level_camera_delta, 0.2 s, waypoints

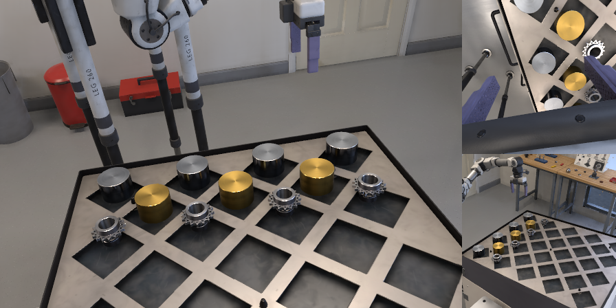R 118 415 778, 2 99 -12, 15 -13 -98, 110. Base. Camera 676, -5 65 76, 100 8 0

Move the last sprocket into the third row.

R497498503500500500500 B500500500
